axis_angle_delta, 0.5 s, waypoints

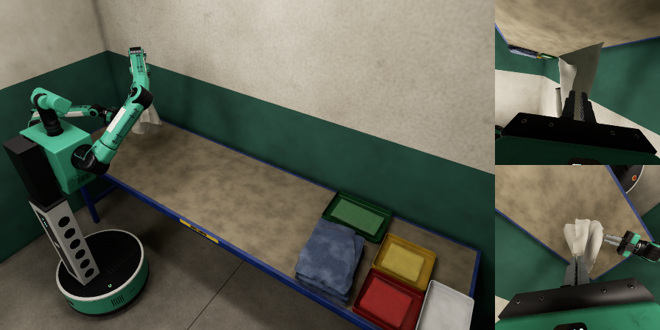R 634 -14 536, 8 11 -99, -82 57 0, 2. L 564 124 289, 51 -82 -26, 85 53 -1, 11. Base. Camera -587 -1639 1470, 64 44 -63, 57 -82 0

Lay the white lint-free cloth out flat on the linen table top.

right position: 0.0 0.0 0.0; gripper: 0.0
left position: -2.3 3.4 -0.5; rotation: -0.49 -0.53 0.69 1.9; gripper: 3.0
